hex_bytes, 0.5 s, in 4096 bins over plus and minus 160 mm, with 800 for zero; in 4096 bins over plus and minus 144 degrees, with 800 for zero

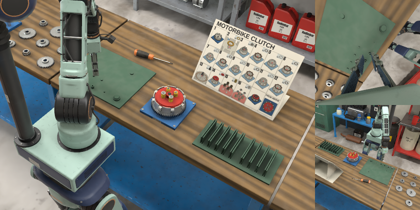R -222 1119 1279, 0 100 0, 19 0 -98, 26. Base. Camera 2113, 3 72 69, 100 -5 0

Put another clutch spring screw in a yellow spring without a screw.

43651F9687FB8015C1CF3800800800
